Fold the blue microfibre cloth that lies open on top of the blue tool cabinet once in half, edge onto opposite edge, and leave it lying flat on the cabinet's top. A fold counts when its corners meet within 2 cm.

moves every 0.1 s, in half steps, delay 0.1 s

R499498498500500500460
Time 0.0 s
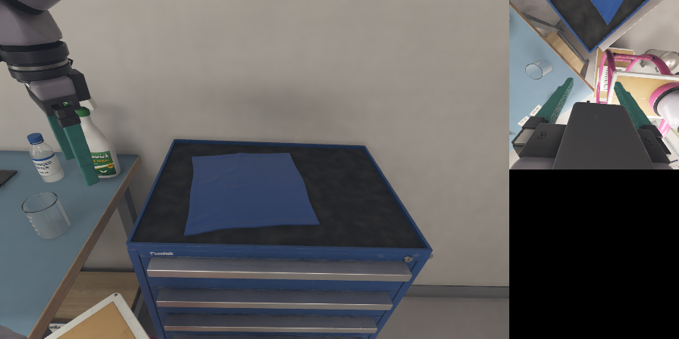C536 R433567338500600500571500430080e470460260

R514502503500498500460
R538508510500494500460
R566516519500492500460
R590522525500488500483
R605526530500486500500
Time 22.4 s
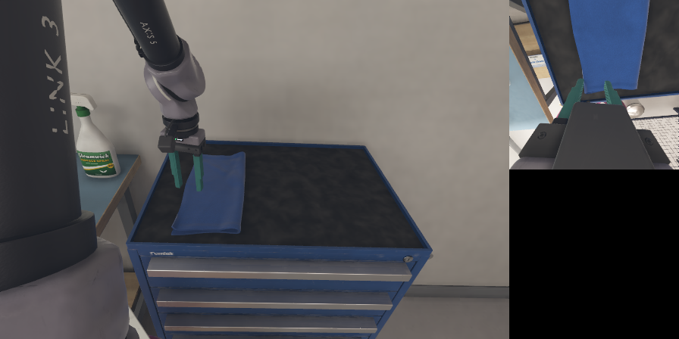C536 R464608371500600500599500486040e465475303

R483548459500474500500
R483540472500482500500
R481534482500490500500
R480530486
R481524488
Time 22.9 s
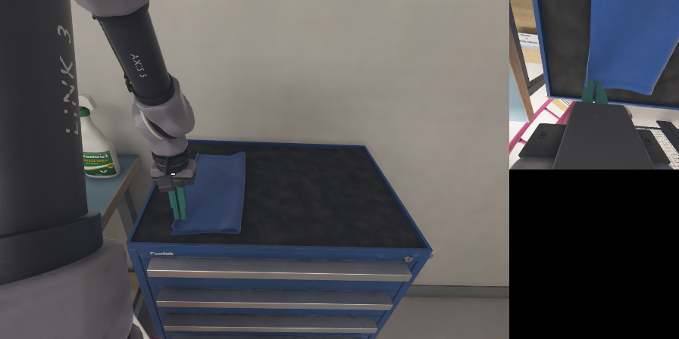C536 R460619363500600500600500504003e464477306

R483520489
R489514493
R492510496
R497506497
R497500499
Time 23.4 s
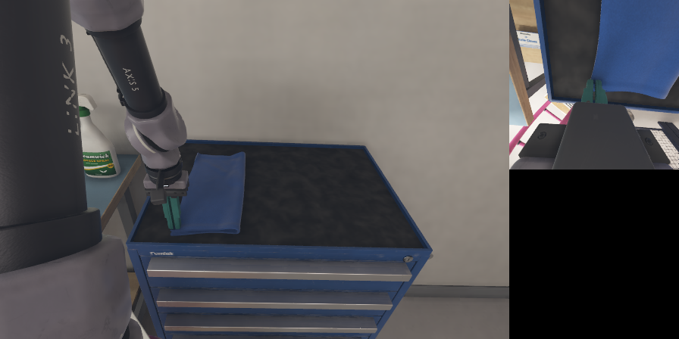C536 R457624361500600500600500504003e462479308

R499490498
R499476498
R504458499
R506450500
R504464501
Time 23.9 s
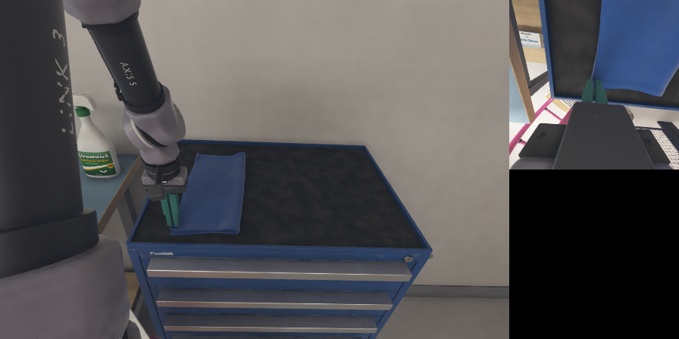C536 R457618361500600500600500504003e463475303

hold
hold
hold
R503474497500500500540
R508446497500500500540
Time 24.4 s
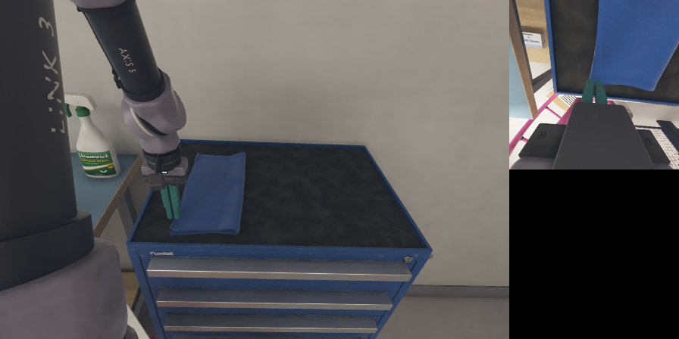C536 R458612361500600500600500504003e464474301

R518426496500500500540
R530422494500500500540
R540424492500500500540
R544430493500500500540
R540446492500500500537
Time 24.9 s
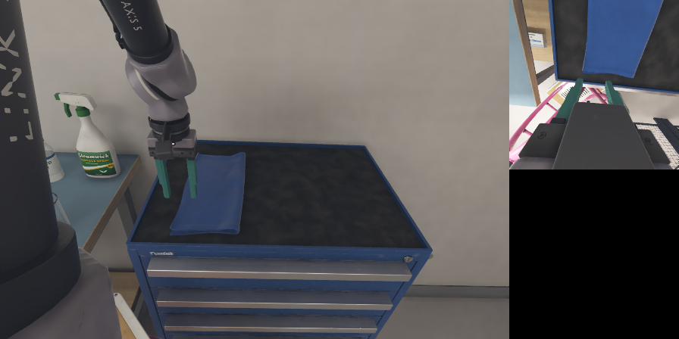C536 R466595360500600501600500504067e469467287

R531460493
R518480496
R506492498
hold
hold
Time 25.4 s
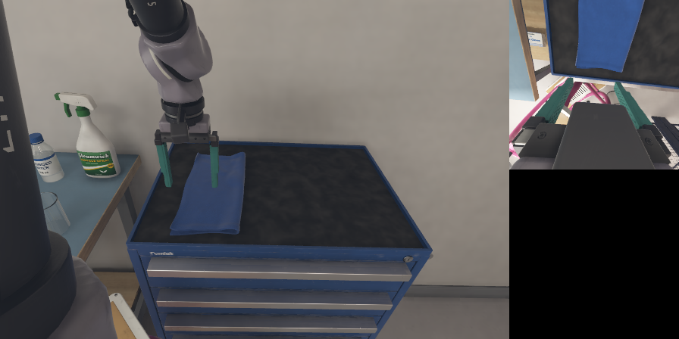C536 R471590359500600501600500504080e471465283

hold
hold
hold
hold
hold
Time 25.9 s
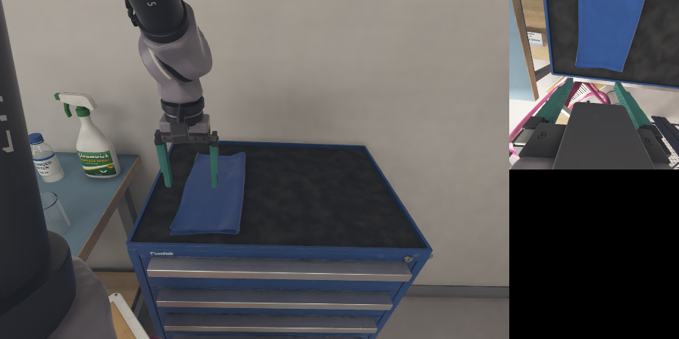C536 R470590359500600500600500504080e471465284

hold
